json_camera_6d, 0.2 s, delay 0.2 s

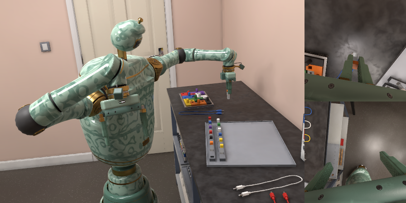R -76 107 937, 19 98 4, -92 20 -33, 110. L 444 -59 1800, 10 94 33, 7 32 -94, 12. Base. Camera 702, -9 -94 -33
{"right": {"position": [-0.076, 0.107, 0.937], "rotation": [0.330, -0.026, -0.944, -0.924, 0.195, -0.328], "gripper": 0.110}, "left": {"position": [0.444, -0.059, 1.800], "rotation": [0.993, -0.115, 0.035, 0.070, 0.319, -0.945], "gripper": 0.012}, "base": [0.000, 0.000, 0.000]}

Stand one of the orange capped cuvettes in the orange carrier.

{"right": {"position": [-0.076, 0.106, 0.937], "rotation": [0.329, -0.026, -0.944, -0.924, 0.196, -0.328], "gripper": 0.110}, "left": {"position": [0.363, -0.081, 1.882], "rotation": [0.994, -0.104, 0.026, 0.058, 0.320, -0.946], "gripper": 0.000}, "base": [0.000, 0.000, 0.000]}
